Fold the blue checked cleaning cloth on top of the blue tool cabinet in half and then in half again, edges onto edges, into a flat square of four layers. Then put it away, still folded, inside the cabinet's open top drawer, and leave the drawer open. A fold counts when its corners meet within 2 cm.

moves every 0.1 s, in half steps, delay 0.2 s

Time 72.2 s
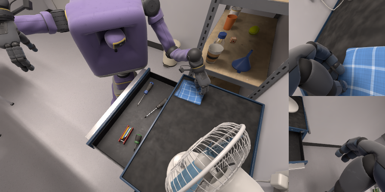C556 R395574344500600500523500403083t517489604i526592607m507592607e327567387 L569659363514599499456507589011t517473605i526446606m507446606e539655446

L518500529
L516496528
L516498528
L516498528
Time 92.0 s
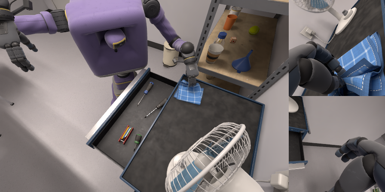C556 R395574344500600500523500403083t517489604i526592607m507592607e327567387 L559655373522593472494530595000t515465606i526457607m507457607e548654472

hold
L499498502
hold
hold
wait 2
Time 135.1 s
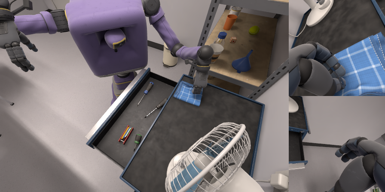C556 R395574344500600500523500403083t517489604i526592607m507592607e327567387 L562656363504599509509490599001t517467604i526451606m507451606e547648442

L500520503t500507500i500493500m500493500
L501512506498500499500t500518500i500482500m500486500
L501502508496500499500t500524500i500476500m500480500
L500500510t500522500i500474500m500479501
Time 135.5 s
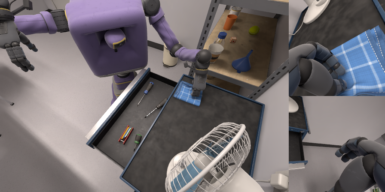C556 R395574344500600500523500403083t517489604i526592607m507592607e327567387 L562662363504600509509491599009t517472605i526447606m507447606e545650444

L501500508497500500500t500517499i500478499m500479499
L499502507t500506499i500483498m500485498
L499502507497500500500t500501500m500491499
L500500510
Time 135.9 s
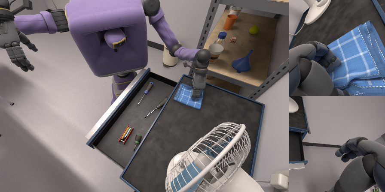C556 R395574344500600500523500403083t517489604i526592607m507592607e327567387 L562662365504600506509493599058t517496606i526423606m507423606e545651446

L500498510i500499500m500500501
L501498508500502500500t500499500i500502500m500505501
L501498508i500504501m500508501
L500498510497500500500i500505501m500508501
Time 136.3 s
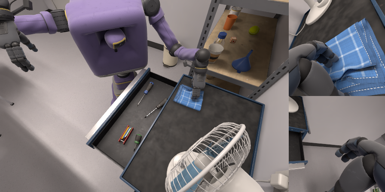C556 R395574344500600500523500403083t517489604i526592607m507592607e327567387 L562662366504600505509495599068t517497606i526414605m507414605e545652448

L498498509i500505501m500507501
L499498507i500504501
L499498507
L501498508i500502500
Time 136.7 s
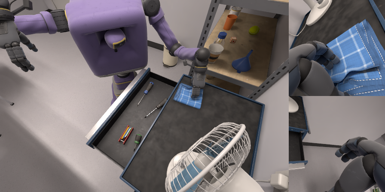C556 R395574344500600500523500403083t517489604i526592607m507592607e327567387 L562662367504600503510497599062t517497605i526420606m507420606e545652450

L501500508i500502500
L501500508
L500498510
L498498509500500500500
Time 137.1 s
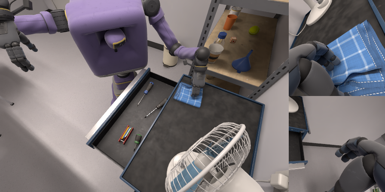C556 R395574344500600500523500403083t517489604i526592607m507592607e327567387 L562662368504600503509497599059t517497605i526422606m507422606e545653451

L499498507
hold
hold
hold
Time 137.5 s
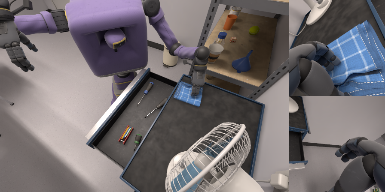C556 R395574344500600500523500403083t517489604i526592607m507592607e327567387 L562662370504600503509497600058t517497605i526423606m507423606e545653452

L500482503t500487500i500512500m500512500
L499466502
L494460501498498499500t500488500i500512500m500512500
L490466500497494500500t500490500i500512500m500512500
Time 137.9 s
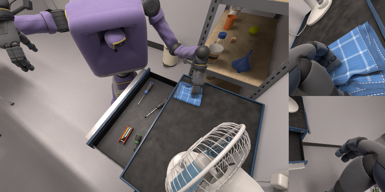C556 R395574344500600500523500403083t517489604i526592607m507592607e327567387 L563660370504600503509497600048t517491606i526428607m507428607e545653451

L487476500499488502500t500491500i500512500m500512500
L486484499499484502500t500491500i500507500m500507500
L481492498497484500500t500492500i500505500m500505500
L481496498497484500500t500497500i500503500m500503500
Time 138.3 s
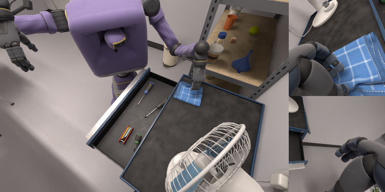C556 R395574344500600500523500403083t517489604i526592607m507592607e327567387 L560654369503600502501498600018t517478606i526444607m507444607e545652449

L481496498499484502500t500497500
L483496499499484502500t500496499i500504499m500502500
L483502499498484499500t500499500i500501500m500501500
L484508500498486499500
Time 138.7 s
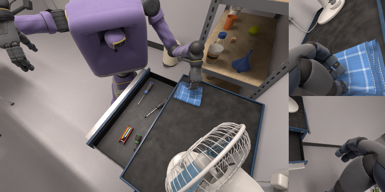C556 R395574344500600500523500403083t517489604i526592607m507592607e327567387 L557653369502600501491499600011t517474606i526447607m507447607e543653448

L489518501i500499500m500499500
L493526502
L496528505e484512510
L497524510
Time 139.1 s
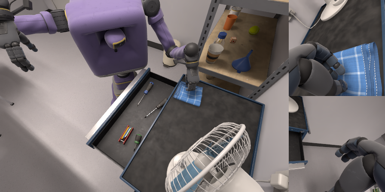C556 R395574344500600500523500403083t517489604i526592607m507592607e327567387 L554657368503600500483500599010t517473606i526447606m507447606e539656450

L496514518
L493504525
L493498528
L493498528
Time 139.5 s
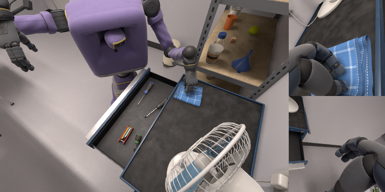C556 R395574344500600500523500403083t517489604i526592607m507592607e327567387 L553661371503600500483500599010t517473606i526447606m507447606e537658454

L493496528
L495498529
L495498529
L493498528
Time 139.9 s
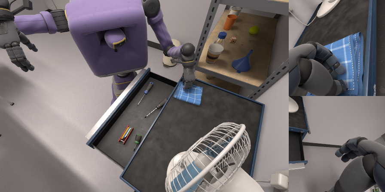C556 R395574344500600500523500403083t517489604i526592607m507592607e327567387 L552661376503600500483500599011t517473606i526447606m507447606e536660457

L494502523
L495506516
L497504510
L499502504
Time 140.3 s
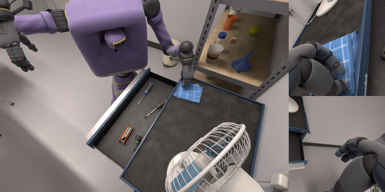C556 R395574344500600500523500403083t517489604i526592607m507592607e327567387 L550662382503600500483500599010t517473606i526447606m507447606e535661463

hold
hold
L500486503
L500472503
L503464500
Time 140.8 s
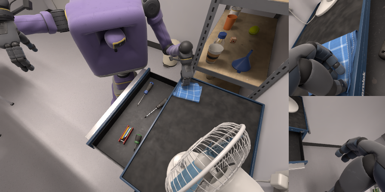C556 R395574344500600500523500403083t517489604i526592607m507592607e327567387 L550662382503600501483500599010t517472606i526447606m507447606e535661463

L505460497500496500500
L513456490500488503500
L521456483499482504500
L524462483499482504500
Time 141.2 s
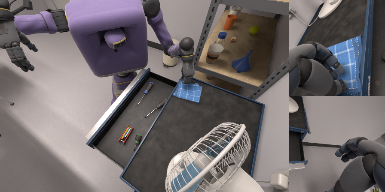C556 R395574344500600500523500403083t517489604i526592607m507592607e327567387 L551655382503600501482500598010t517473606i526447606m507447606e538659459

L520472488499484502500
L509484495499492502500
hold
hold
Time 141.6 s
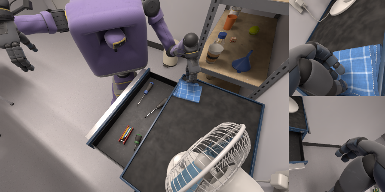C556 R395574343500600500523500403083t517489604i526592607m507592607e327567387 L555648378500600500469500595010t517473606i526447606m507447606e540656452

hold
L499502504500490500500
L499508507500480500500
L501512508499472502500
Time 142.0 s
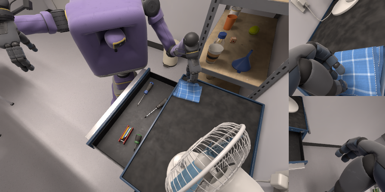C556 R395574344500600500523500403083t517489604i526592607m507592607e327567387 L556647378499600500468500595010t517473606i526447606m507447606e541656451

L503512510499466502500
L501514511499464502500
L501516511499464502500
L503516510499466502500
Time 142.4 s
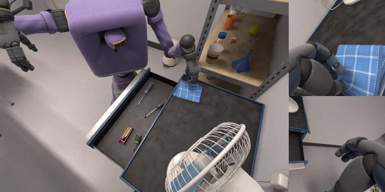C556 R395574344500600500523500403083t517489604i526592607m507592607e327567387 L556651379498600499445500583010t517473606i526447606m507447606e536658452

L502514507499470502500
L501516506499478502500
L501520506500490500500
L502522504
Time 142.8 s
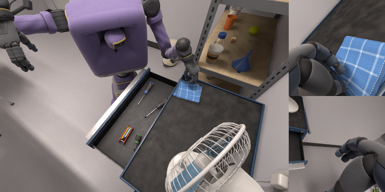C556 R395574344500600500523500403083t517489604i526592607m507592607e327567387 L556655381497600498428499569010t517473606i526447606m507447606e532661453

L503522502
L507516498
L512510491
L514504488
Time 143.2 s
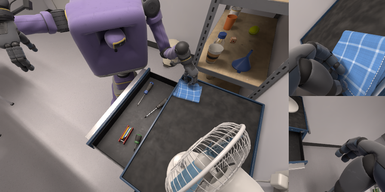C556 R395574344500600500523500403083t517489604i526592607m507592607e327567387 L557659381498600498427499568010t517473606i526447606m507447606e530662455

L517500488500498500500
L519498489
L520498488
L517498488
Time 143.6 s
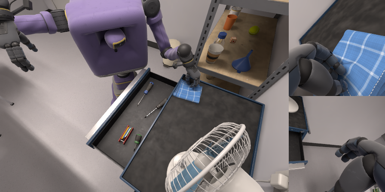C556 R395574344500600500523500403083t517489604i526592607m507592607e327567387 L560660378498600499426499568010t517473606i526447606m507447606e531661454

L516498490
L509496495
hold
hold
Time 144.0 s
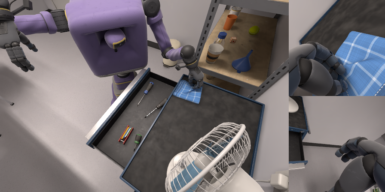C556 R395574344500600500523500403083t517489604i526592607m507592607e327567387 L564661375498600499426499568010t517473606i526447606m507447606e533660452

L499498502
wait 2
L496498505
L491498508
L489498511
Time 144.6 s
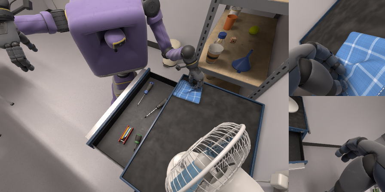C556 R395574344500600500523500403083t517489604i526592607m507592607e327567387 L563660375498600499427499568010t517473606i526447606m507447606e533660452

L489498511
L490498510
L491498508
L493500505
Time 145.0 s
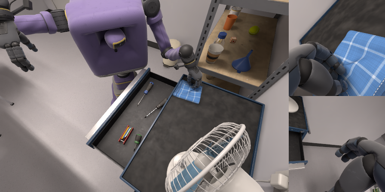C556 R395574344500600500523500403083t517489604i526592607m507592607e327567387 L561660377498600498426499568010t517473606i526447606m507447606e532660453

L498498503
hold
hold
L496494505
L492488507
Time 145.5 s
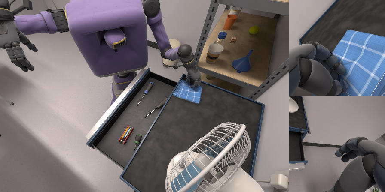C556 R395574344500600500523500403083t517489604i526592607m507592607e327567387 L560661377498600499426499568010t517473606i526447606m507447606e531661453

L492476507
L495464503500502500500
L494464501500510500500
L491470498500520500500
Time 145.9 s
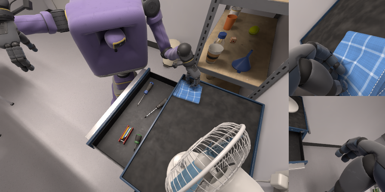C556 R395574344500600500523500403083t517489604i526592607m507592607e327567387 L559658378498600499426499568010t517473606i526447606m507447606e531661453

L488474499498528499500
L487476500500532497500
L484476500501534498500
L484476500501534498500
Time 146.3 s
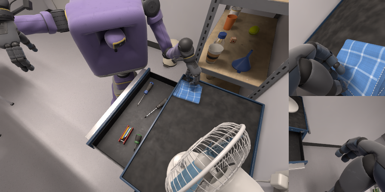C556 R395574344500600500523500403083t517489604i526592607m507592607e327567387 L557651377498600498439500579010t517473606i526447606m507447606e535658451

L486476499501534498500
L486476499501532498500
L487480500500528500500
L492484501500522500500
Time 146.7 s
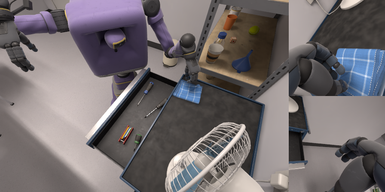C556 R395574344500600500523500403083t517489604i526592607m507592607e327567387 L554647377499600500458500591010t517473606i526447606m507447606e538656450

L496492502
L499496502500504500500
hold
hold
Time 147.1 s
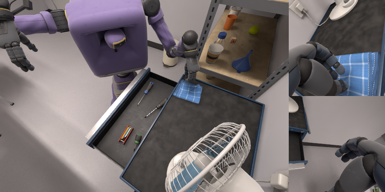C556 R395574344500600500523500403083t517489604i526592607m507592607e327567387 L552644377500600500473500596010t517473606i526447606m507447606e541655448

L497502495500508500500t500506500i500494500m500494500
L494508485500518500500t500518500i500482500m500482500
L491512475500526500500
L491512470500532500500
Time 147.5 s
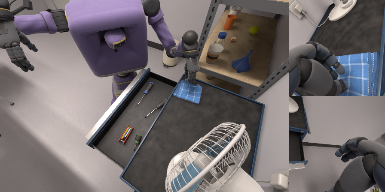C556 R395574344500600500523500403083t517489604i526592607m507592607e327567387 L552644376500600500476500597012t517474606i526446606m507446606e541654448

L490514467499536502500
L489514469499536502500
L489514469498534499500
L492514468498534499500e501488476
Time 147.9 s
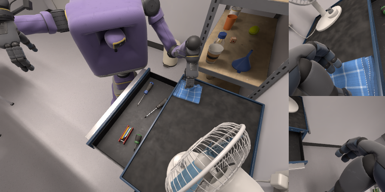C556 R395574344500600500523500403083t517489604i526592607m507592607e327567387 L550648369499600501499499600045t517490606i526429606m507429606e542653446

L491516470500536500500
L490516474500534500500
L493518479499526502500
L497522485499518502500
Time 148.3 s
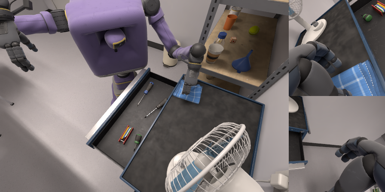C556 R395574344500600500523500403083t517489604i526592607m507592607e327567387 L548652362500600501526499597046t517491606i526429606m507429606e543650441

L496528492500510500500
L497532495
L498534499
L500530503
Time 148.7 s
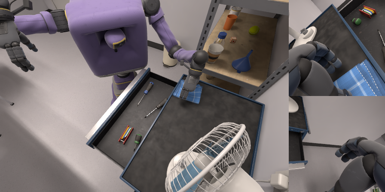C556 R395574344500600500523500403083t517489604i526592607m507592607e327567387 L547657358499600501540500592046t517491606i526429606m507429606e543649439

L500518503
hold
hold
hold
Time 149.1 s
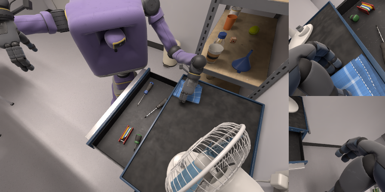C556 R395573344500600500523500403083t517489604i526592607m507592607e327567387 L546662357500600500540500592046t517491606i526429606m507429606e542650441

L502508507t500493500i500505500m500505500
L503508510
L503508510i500505500m500505500
L501508508t500495500i500505500m500505500
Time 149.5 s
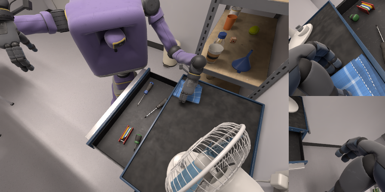C556 R395574344500600500523500403083t517489604i526592607m507592607e327567387 L546662357500600501540499592045t517491605i526430606m507430606e542650441

L503508510i500505500m500505500
L503508510t500496500i500505500m500505500
L503508510t500502500i500505500m500505500
L503508510i500505500m500505500
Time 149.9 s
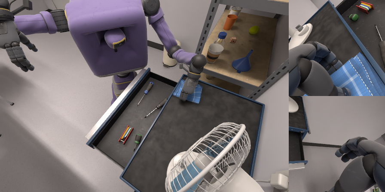C556 R395574344500600500523500403083t517489604i526592607m507592607e327567387 L547662359500600501540499592034t517486605i526437606m507437606e542651442

L503508510i500505500m500505500
L504508511i500505500m500505500
L504508511i500505500m500505500
L504508511i500505500m500505500
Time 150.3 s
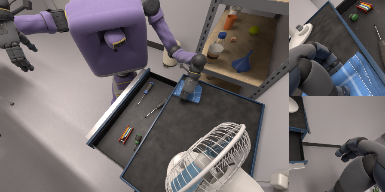C556 R395574344500600500523500403083t517489604i526592607m507592607e327567387 L547662360500600501540500592026t516484605i526442606m507442606e543651443

L504508511i500505500m500505500
L504508511i500505500m500505500
L504506511i500505500m500505500
L504506511i500505500m500505500
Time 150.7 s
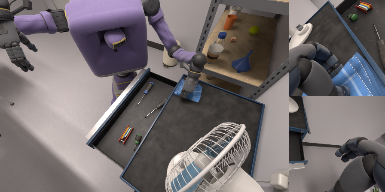C556 R395574344500600500523500403083t517489604i526592607m507592607e327567387 L548662361500600500540500592020t516484605i526448607m507448607e543651444

L504506511i500505500m500505500
L504506511i500505500m500505500
Li500505500m500505500
L501504506t501493500i500503498m500502499
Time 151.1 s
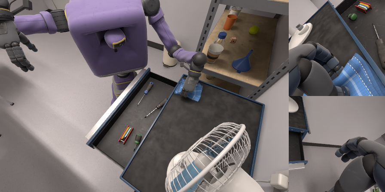C556 R395574344500600500523500403083t517489604i526592607m507592607e327567387 L548662362500600501540500592015t516484605i526454607m507454607e543651445

L501490506t502480497i500510494m500506497
L501472506t503469491i500516489m500509495
L499450502t503470489i500518488m500510495
L497436500t503472489i500518489m500510495
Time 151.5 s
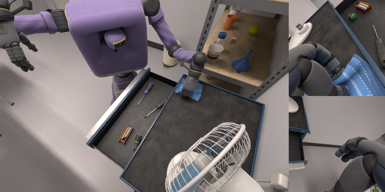C556 R395574344500600500523500403083t517489604i526592607m507592607e327567387 L549662363500600501540499592004t517479605i526459605m507459605e544651445

L492432497i500519488m500511495e504478465
L487430490t504471488
L480426484t504470488
L473422479t504469487e523454462
